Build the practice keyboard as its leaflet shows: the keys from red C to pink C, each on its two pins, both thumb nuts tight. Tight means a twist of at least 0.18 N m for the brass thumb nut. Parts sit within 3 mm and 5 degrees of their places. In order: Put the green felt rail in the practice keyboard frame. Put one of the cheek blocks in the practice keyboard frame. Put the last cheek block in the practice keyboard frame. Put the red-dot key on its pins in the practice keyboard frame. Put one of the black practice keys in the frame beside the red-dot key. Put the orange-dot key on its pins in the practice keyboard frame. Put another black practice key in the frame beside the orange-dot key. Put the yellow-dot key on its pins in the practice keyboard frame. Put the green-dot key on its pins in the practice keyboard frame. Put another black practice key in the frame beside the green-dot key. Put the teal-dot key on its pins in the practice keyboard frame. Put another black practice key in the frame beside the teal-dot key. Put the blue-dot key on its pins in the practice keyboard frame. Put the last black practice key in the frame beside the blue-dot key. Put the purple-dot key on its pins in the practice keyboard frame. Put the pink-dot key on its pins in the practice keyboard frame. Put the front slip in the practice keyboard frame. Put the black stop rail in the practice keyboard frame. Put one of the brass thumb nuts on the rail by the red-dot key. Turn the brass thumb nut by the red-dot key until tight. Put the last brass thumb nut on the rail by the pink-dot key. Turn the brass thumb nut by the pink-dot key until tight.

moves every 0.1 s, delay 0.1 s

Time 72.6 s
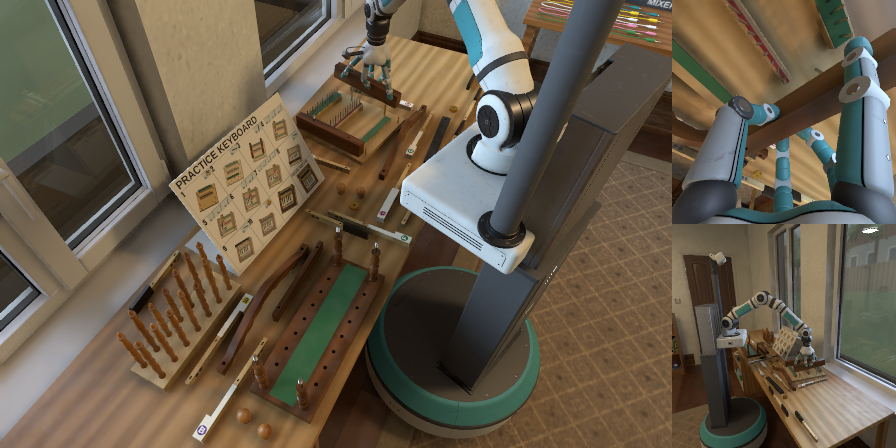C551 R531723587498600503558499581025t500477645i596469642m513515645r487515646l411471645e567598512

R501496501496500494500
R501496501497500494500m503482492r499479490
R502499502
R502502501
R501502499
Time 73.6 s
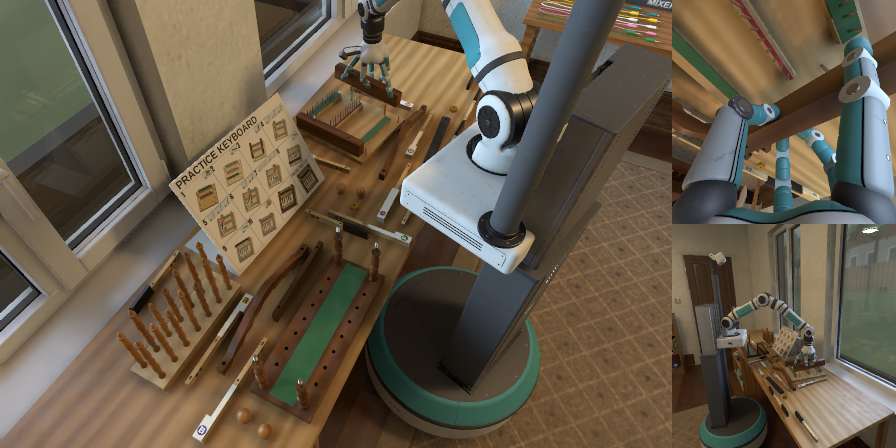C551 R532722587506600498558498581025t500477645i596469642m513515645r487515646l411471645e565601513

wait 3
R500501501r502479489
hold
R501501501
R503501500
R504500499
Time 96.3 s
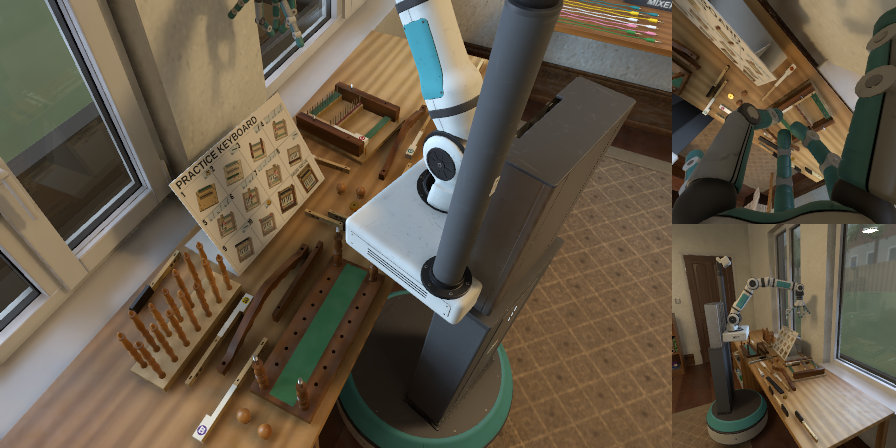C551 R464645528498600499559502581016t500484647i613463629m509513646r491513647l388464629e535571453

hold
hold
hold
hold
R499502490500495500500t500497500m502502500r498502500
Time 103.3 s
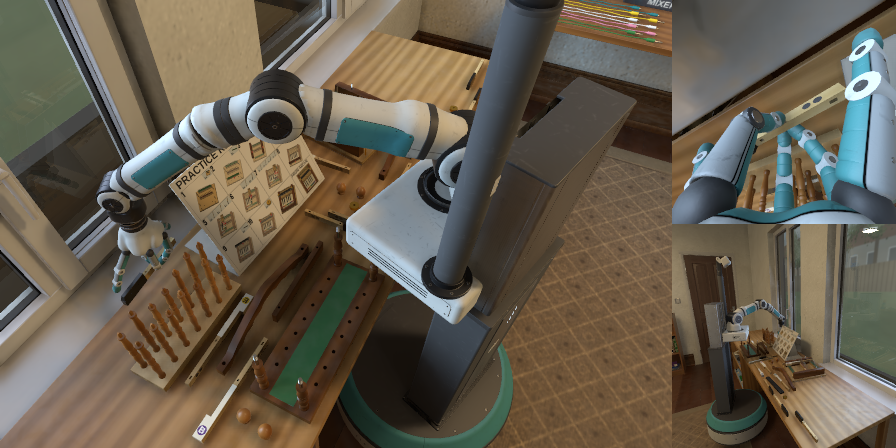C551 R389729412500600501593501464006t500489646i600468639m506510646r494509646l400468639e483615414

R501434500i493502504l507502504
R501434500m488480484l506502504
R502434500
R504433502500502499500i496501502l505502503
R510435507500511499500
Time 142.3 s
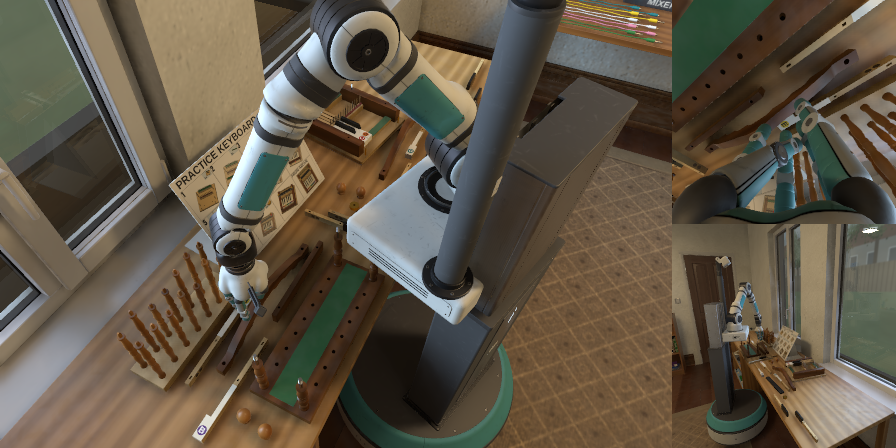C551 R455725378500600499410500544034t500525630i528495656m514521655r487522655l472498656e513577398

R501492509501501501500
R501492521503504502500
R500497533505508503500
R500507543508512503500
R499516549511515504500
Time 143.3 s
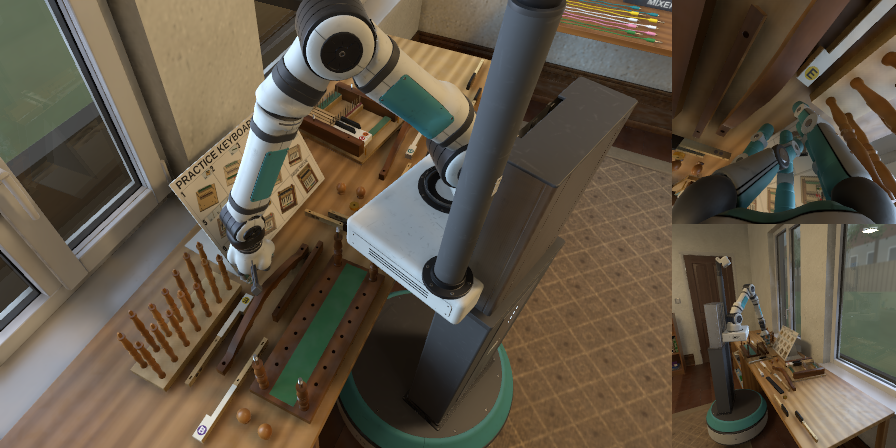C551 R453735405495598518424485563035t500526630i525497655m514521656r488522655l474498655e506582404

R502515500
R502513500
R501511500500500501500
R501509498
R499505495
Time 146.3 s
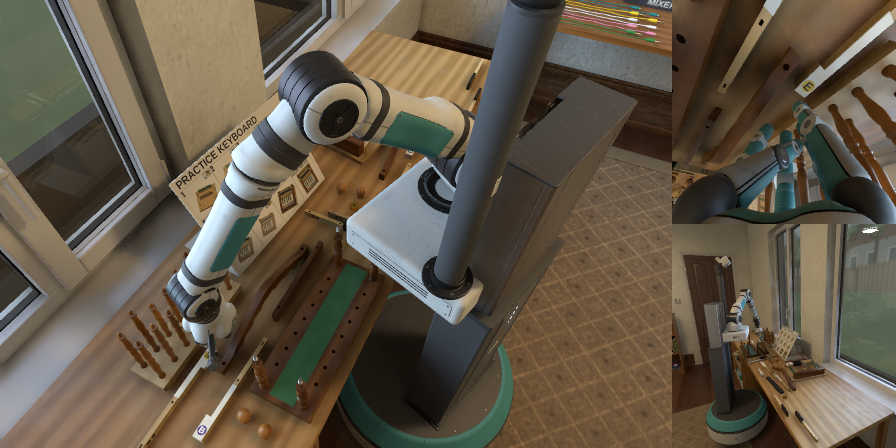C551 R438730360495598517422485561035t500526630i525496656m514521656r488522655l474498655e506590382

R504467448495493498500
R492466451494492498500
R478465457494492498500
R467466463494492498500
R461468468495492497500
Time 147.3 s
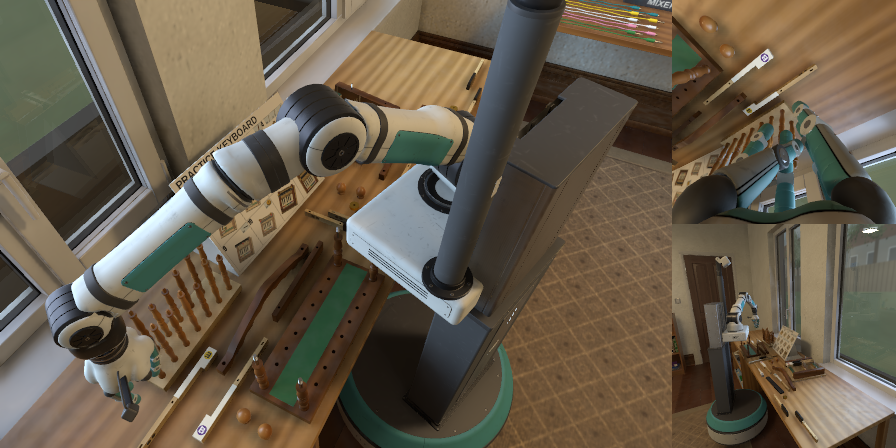C551 R414699322500600501410500543035t500526630i525496656m514521656r488522655l474498655e500603375

R497496499
hold
hold
hold
Rt500495505i505498501m502502501r498503501l495498501
Rt500470519i524491502m512516502r487516502l478491503
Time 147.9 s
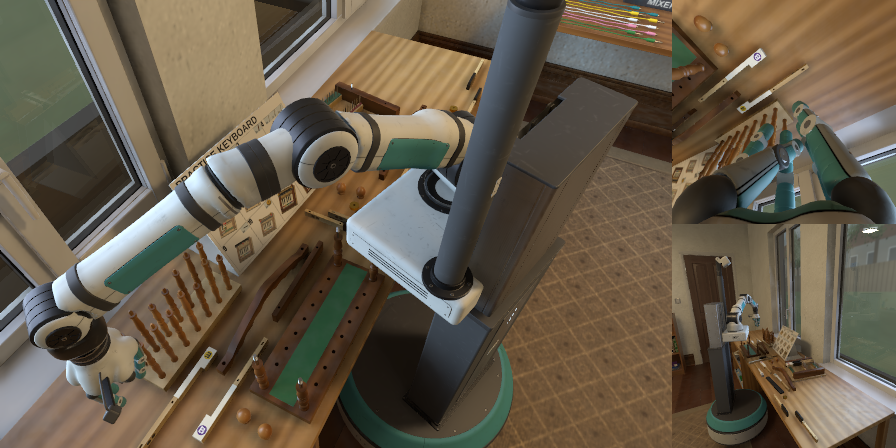C551 R412697321500600500409500542035t500526630i525496656m515521656r488522655l474498655e500605375

Rt500439526i560478492m523531499r475531499l440476493
Rt500411518i575472478m529539494r469539495l426470480
Rt500413501i565476472m529539490r472535491l435474472
Rt500442493m520527490r480526490
Rm512517492
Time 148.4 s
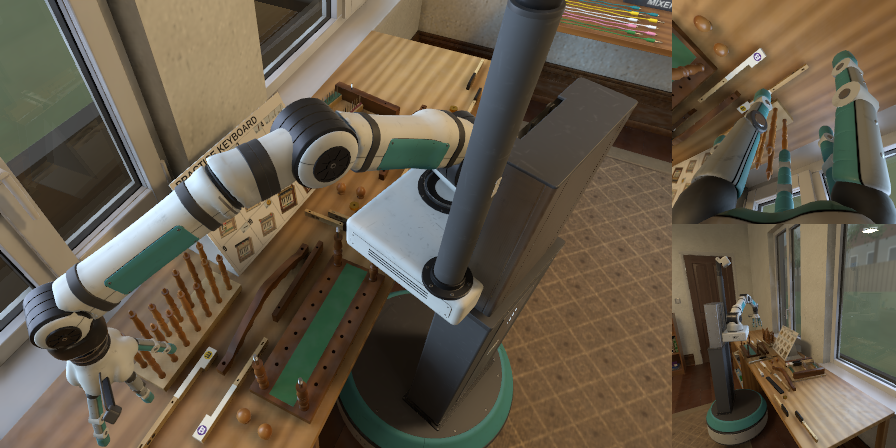C551 R412697321500600500409500542131t500430655i602468638m543559654r455563652l398468639e500604375

Rt500487494i506497494m508510493
Rm505506496
Rt500499498m500500498r501497500
Rt500506499i501500499m497495499r504494500
Rt500510499m494492499r506492500
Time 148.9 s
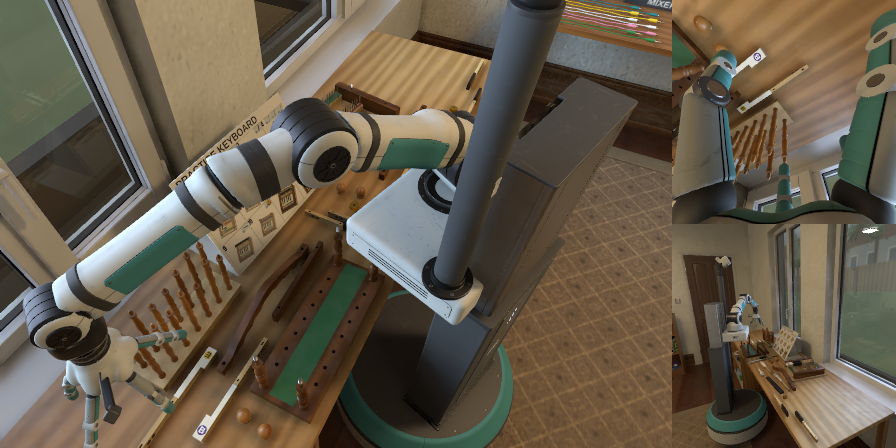C551 R412697321500600500409500542158t500412647i612463629m551571647r449571647l388464630e500604375

Rt500511500m494492500r506492500
Rt500509500m494492500r506492500
Rt500507500m494492500r506491500
Rt500505500m493491500r507491500
Rt500505500m493491500r507491500
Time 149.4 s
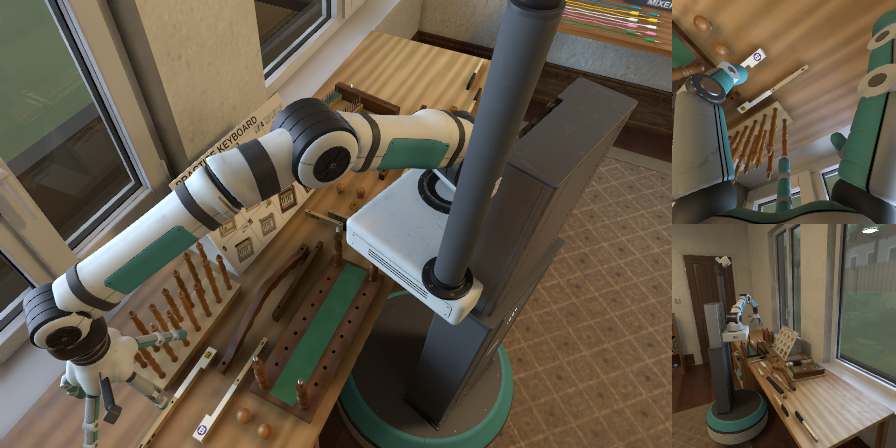C551 R412697321500600500409500542128t500427647i613464629m542558647r458558647l388464630e500605375

Rt500506500m493491500r507491500
Rt500507500m493491500r507490500
Rt500508500m493490500r507490500
Rt500508500m493490500r507490500
Rt500509500m493490500r507490500
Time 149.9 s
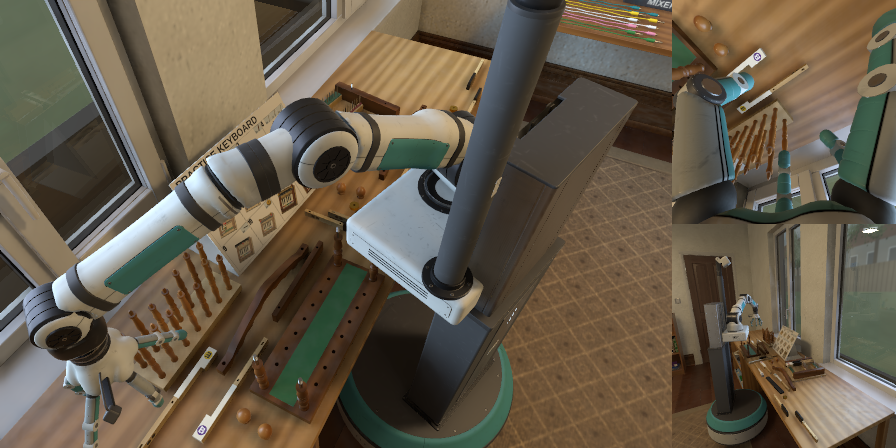C551 R412697321500600500409500542099t500437647i613464629m532544647r468544647l388464630e500605375

Rt500508500m493490500r507490500
Rt500509500m493490500r507490500
Rt500509500m493490500r507490500
Rt500510500m493490500r507491500
Rt500511500m493490500r507491500
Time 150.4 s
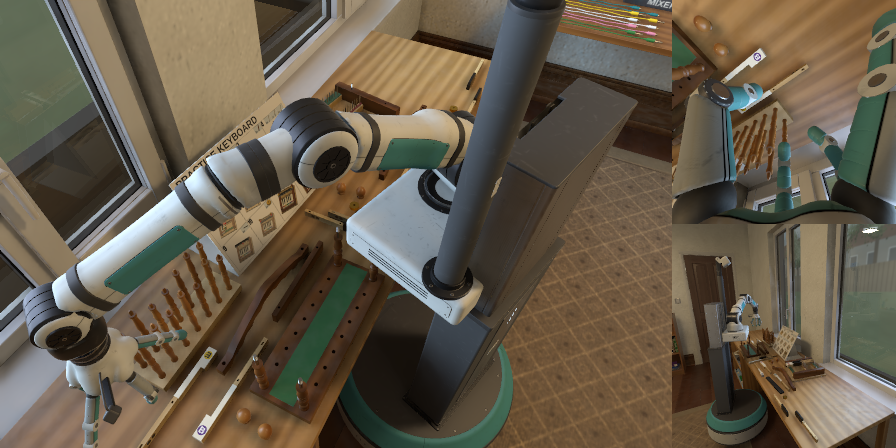C551 R412697321500600500409500542066t500450647i613464629m522530647r479530647l388464630e500605375

Rt500511500m493490500r507490500
Rt500511500m497495500r503495500
Rt500511500m497496500r503496500
Rt500511500
Rt500509499r501499499
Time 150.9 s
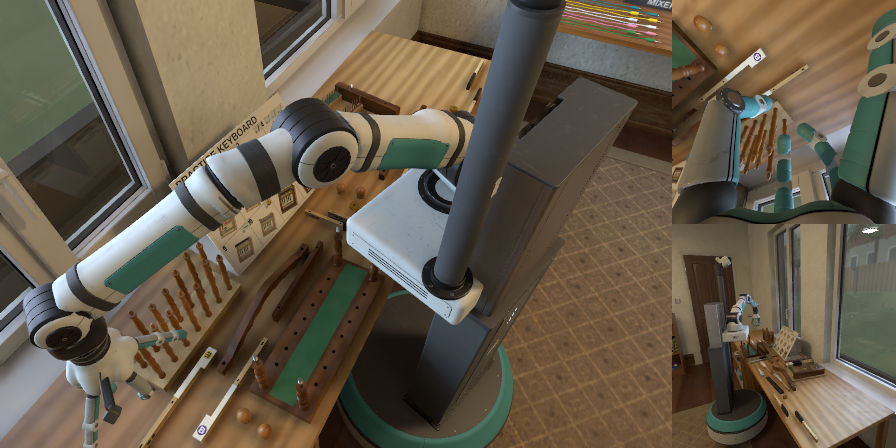C551 R412697321500600500409500542039t500468647i613464629m515520647r485520647l388464630e500605375

Rt500507497i498500502m495494497r504493497l501500501
Rt500501500i501500500m500499500r500499500l499500499
Rt500501500m500500499
Rt500507497i497501502m497495497r503496497l501500501
Rt500500501i499500500m501502500r499501500l499499499
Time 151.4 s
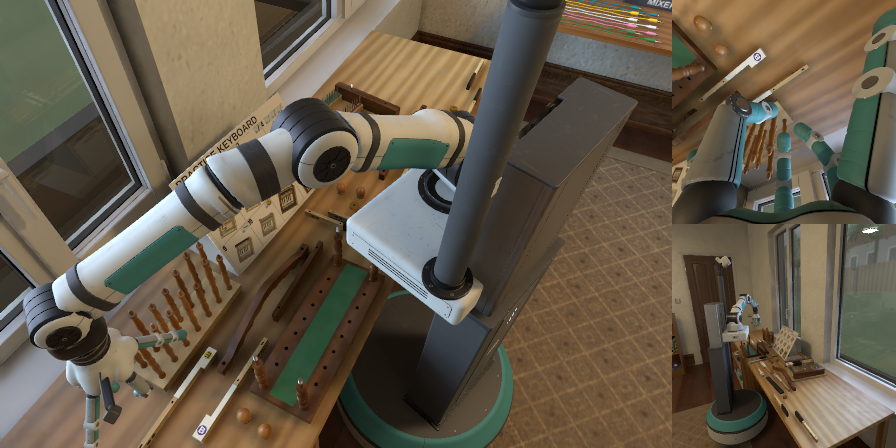C551 R412697321500600500409500542030t500475646i613464629m513518646r487518647l389464631e500605375

Rt500499501m500501501r500501500
Rt500503499i502499498m498497499r502497499l500500499
Rt500512494i499500501m494491495r507491495l504501504
Rt500500501i502499498m502502501r499502501l499500499
Ri504499496
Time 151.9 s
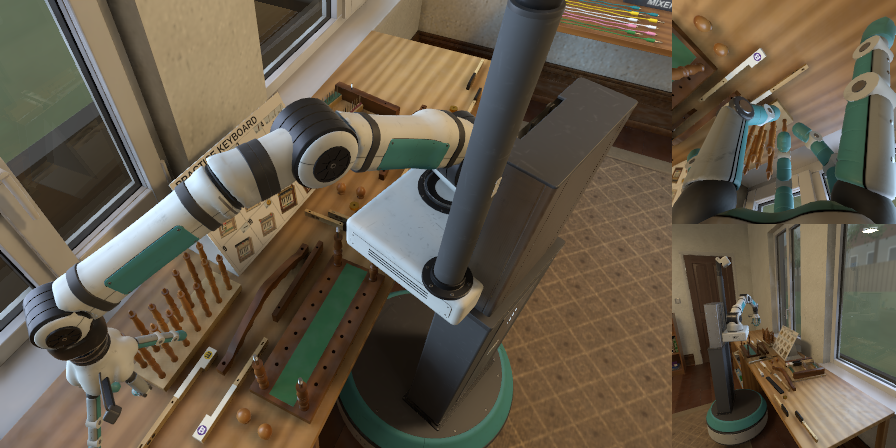C551 R412697321500600500409500542015t500484642i607465634m509512643r491512643l390464632e500605375

Ri504499497
Ri504499496
hold
Ri503499497
hold
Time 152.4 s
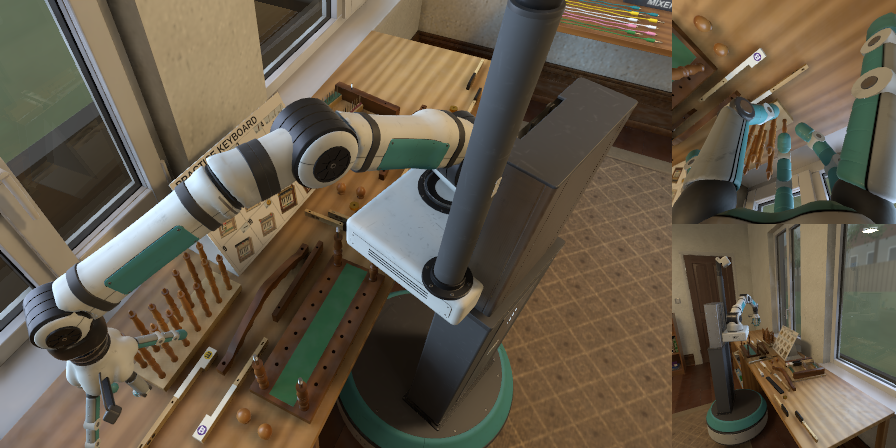C551 R412697321500600500409500542030t500477647i611464631m514519647r487518646l388464629e500605375

hold
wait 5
R503504503
R503512505
R503522506500501501500
R504531506
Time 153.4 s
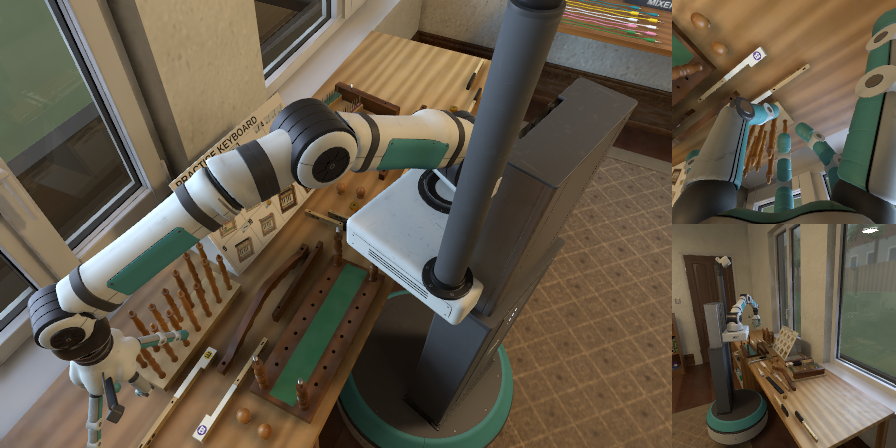C551 R412701323500600500409500542030t500477647i613463629m514519647r487519646l388464629e499605375

R504539506500501500500
R503546505500502500500
R503548503
R504542502
R504532502
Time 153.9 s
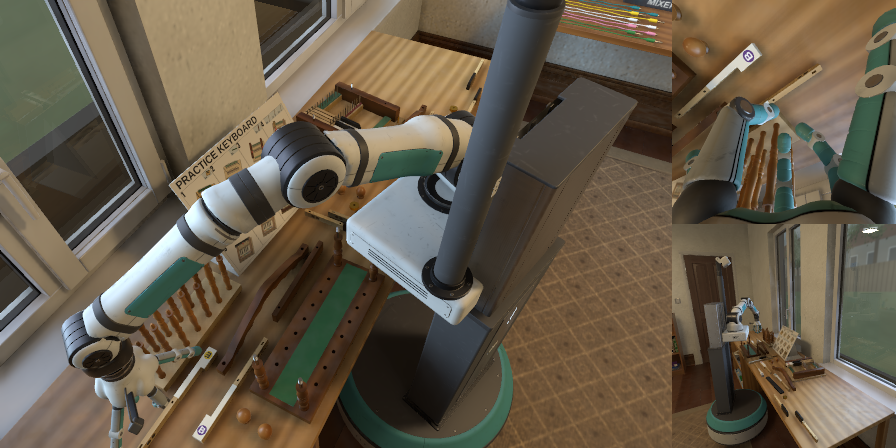C551 R412724325500600500410500545030t500477647i613463629m514519647r487519646l388464629e495614373

R503523501
R502514501
hold
hold
hold
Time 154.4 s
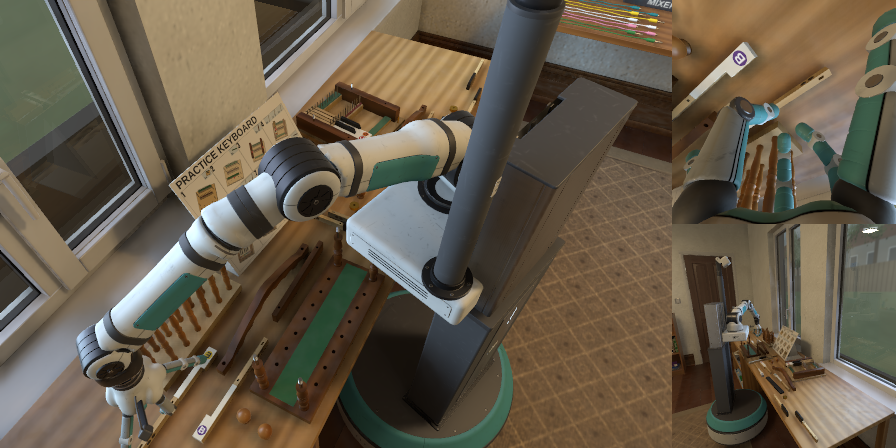C551 R412732325500600500410500544030t500477647i613463629m514519647r487519646l388464629e494620372

hold
R503509500
R503518500
R503525500
R503524500
R504523501
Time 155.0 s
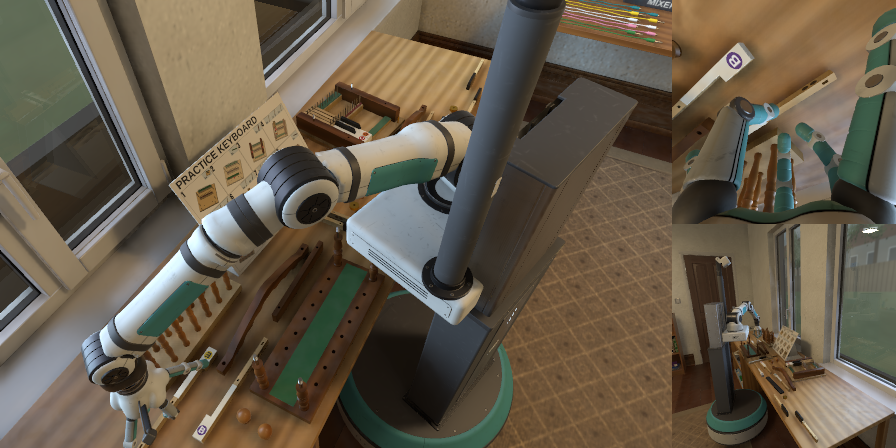C551 R412740325500600500410500544030t500477647i613463629m514519647r487519646l388464629e492627371

R503519501t500502500m499499500r501499500
R503514502t500505500m497496500r502496500
R503509502t500505500
R502504501t500505500m497496500r503496500
R503502501t500505500m497496500r503496500
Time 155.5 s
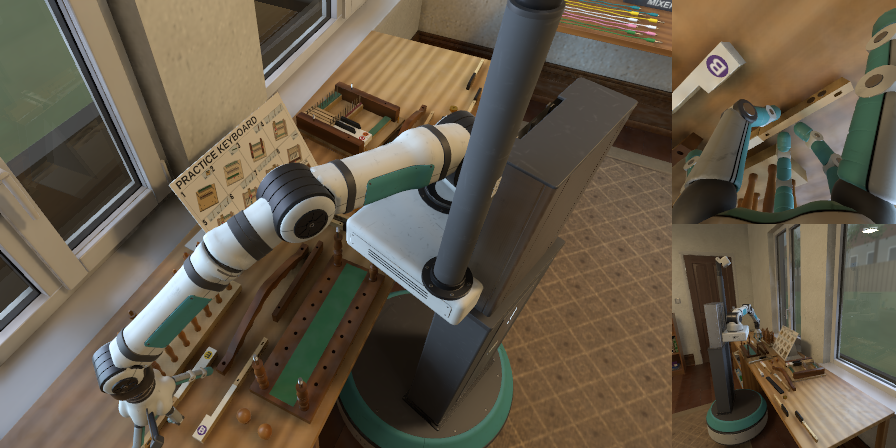C551 R412748325500600500410500544024t500481647i613463629m512516647r488516647l388464629e491632371

Rt500505500m497496500r503496500
Rt500506500m497496500r503496500
Rt500506500m496495500r503496500
Rt500506500m496495500r503496500
Rt500506496m497495497r503496497
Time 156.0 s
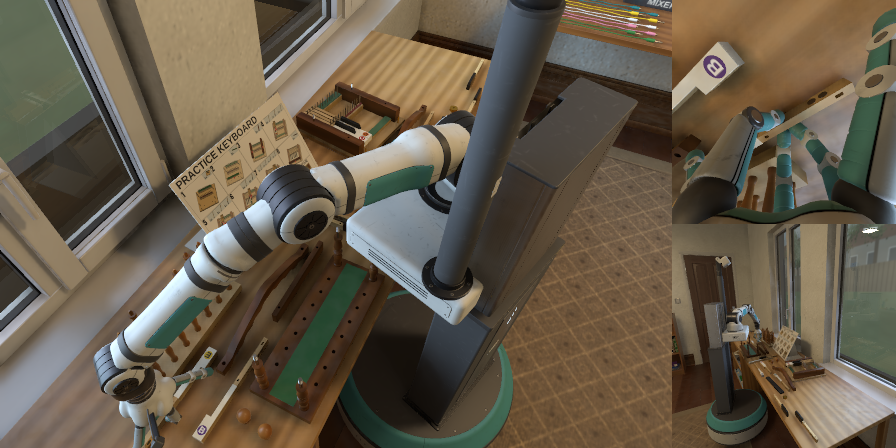C551 R412749325500600500410500544011t500487648i613463629m508511647r492512647l388464629e491632371

Rt500516488i495502504m492488490r508488490l504501504
Rt500525480i494502505m487481483r513481483l506502505
R503498501t500527479i494502505m486480482r514480483l506502505
R503489501i494502505l506502505
R503478501t500526481i494502505m488480484r512481485l506502505
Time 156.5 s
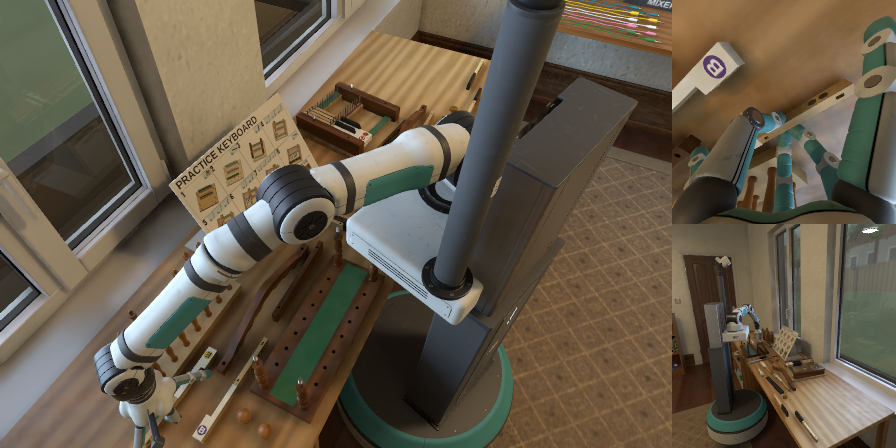C551 R412749325500600500410500544006t500490646i607465634m506510646r494510645l393465634e491631371

R502465500i494502504l506502505
R503455501i494502504r512480485l506502504
R503445501i494502504l504501503
R502439501500502500500i493502504l503501502
R503436503500504500500i493502504l503501502
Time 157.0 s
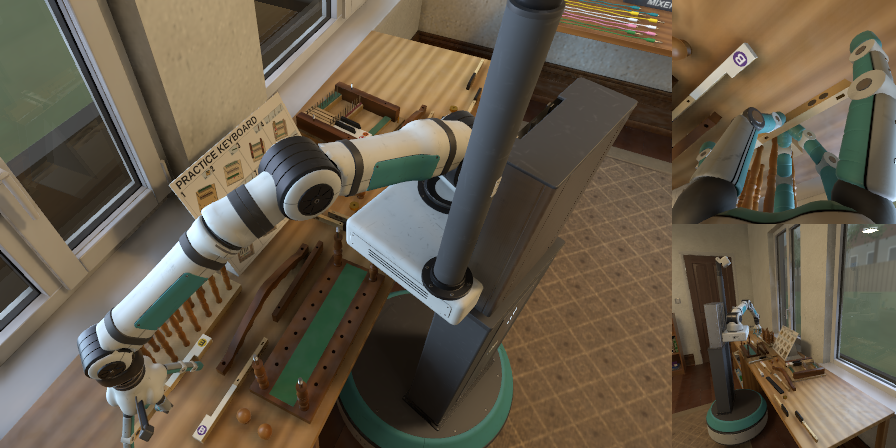C551 R412726325500600500411500545006t500490646i598468640m506510646r494510646l400468640e496613373

R506436507500505500500i493502504l501500500
R512441517500506500500i494502503l501500500
R519450529500507499500m489479484l502501501
R526466542500508499500l504501502
R531481551501508500500
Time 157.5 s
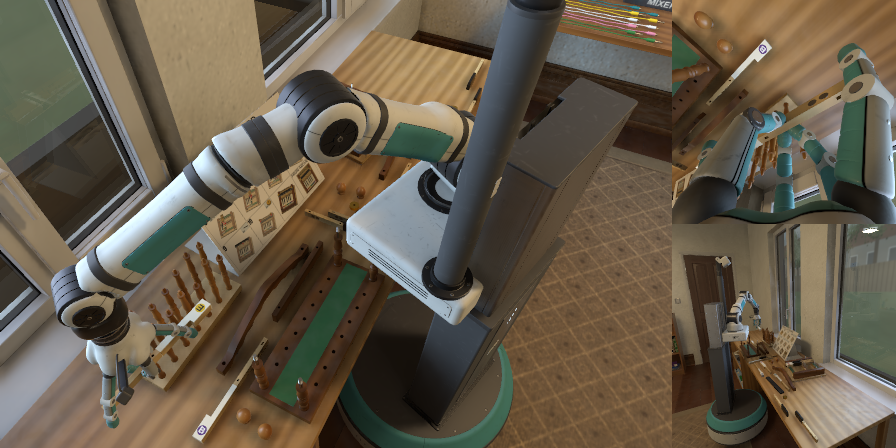C551 R418695334499600499416500554006t500490646i589471645m506510646r494510646l404469642e506589383

R535492555501509500500r511480485l504501502
R536498556500510499500
R535500556500511499500l503501502
R534499556501511499500
R534499556501512499500
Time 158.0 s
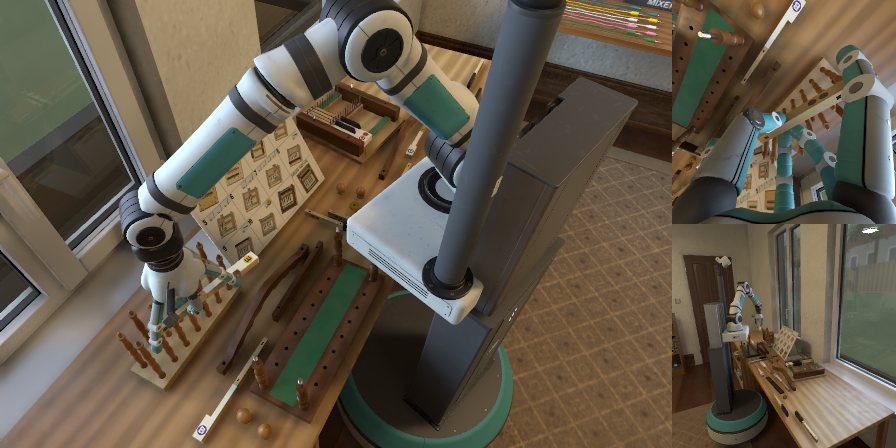C551 R435692364499600499427500569006t500490646i589471645m506510646r494510646l408470644e521571399

R534499557501512500500
R534499557501512500500r510479485l499500499
R533500557501513499500
R532500557500513499500
R531498558500513500500m490479484l501501500
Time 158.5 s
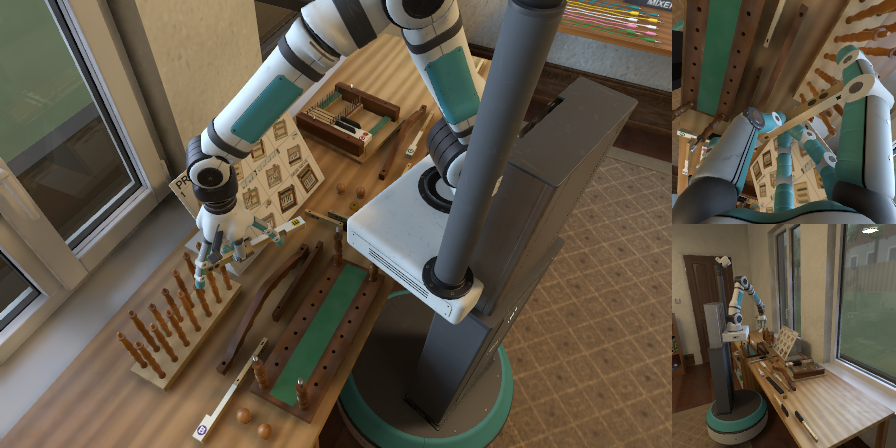C551 R453692394500600499445501584006t500490646i589471645m506509646r494509646l409470644e536562411

R531497559501514500500
R530497559501514499500
R528499560501514499500
R526500561501514500500
R525499562501514500500
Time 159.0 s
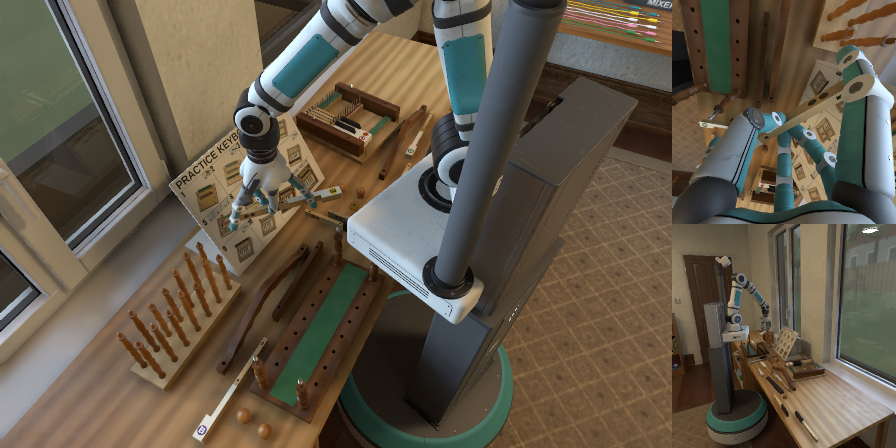C551 R468691426500600499469501595006t500489646i589471645m506509646r494509646l410471645e548559419

R524499562501514499500
R523499563501514499500
R522499563501514499500
R520499562501514499500
R518499562501514500500
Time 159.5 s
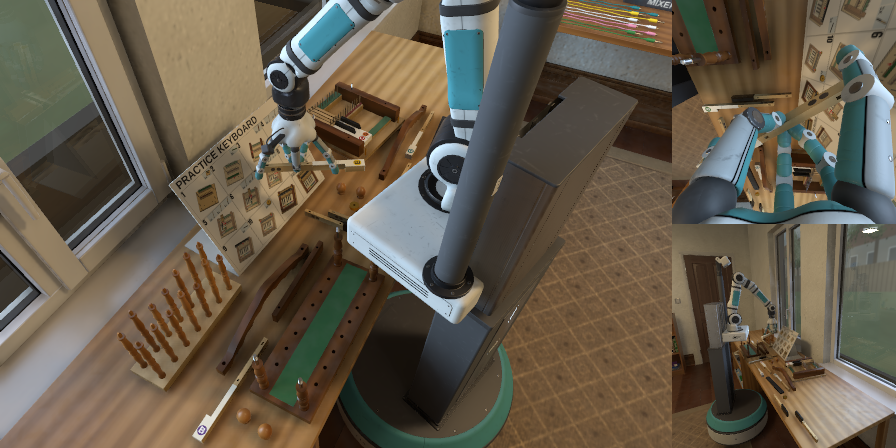C551 R480690459500600499495501600006t500489646i589471645m506509646r494509646l410471645e550559426

R517499564501514500500t500526480m491478484r509479485l501500501
R516499566501513499500
R514500566501513499500
R513500565501513500500
R513500565501512500500
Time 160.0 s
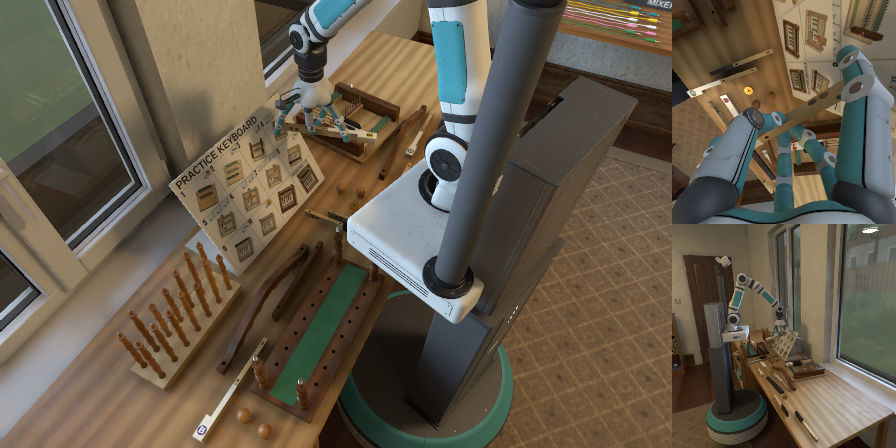C551 R487689490500600499517501598006t500489646i589471645m506509646r494509646l411471645e547561436

R513500566501511499500
R512500566501511499500
R511499566501511500500
R511500565501510500500
R511501565500510500500
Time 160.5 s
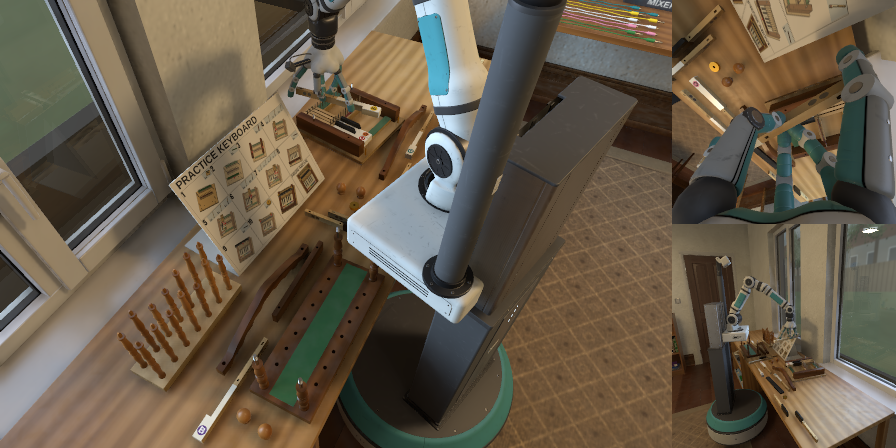C551 R494689528500600499540501592006t500489646i589471645m506509646r494509646l411471646e542571458

R511504565500509500500m492478484r508478485
R511509564501508500500
R510523556501507500500
R508538545501506500500
R505552529501505500500
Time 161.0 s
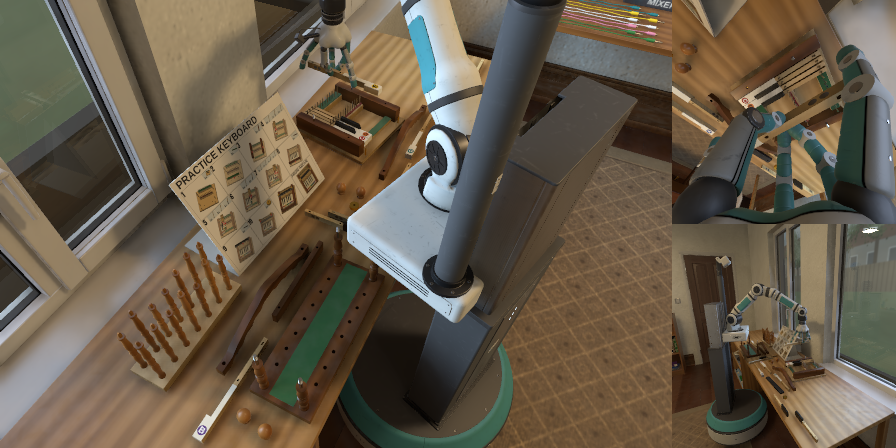C551 R500695560500600498554501584006t500489646i589471645m506509646r494509646l411471646e540591480

R503558515501505500500
R502556504
R501548500
R501536498
R501525499
